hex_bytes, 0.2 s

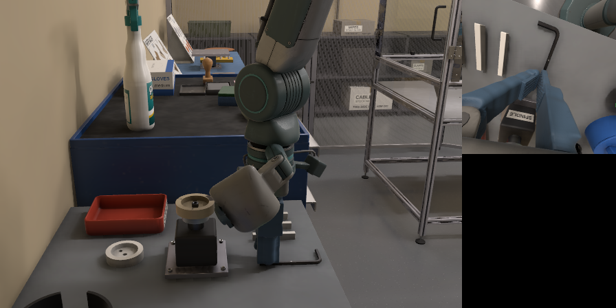R 53 376 604, 0 100 1, 6 1 -100, 1. Camera 392, 0 34 94, 100 0 0

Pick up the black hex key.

88C8027F2800800800C02
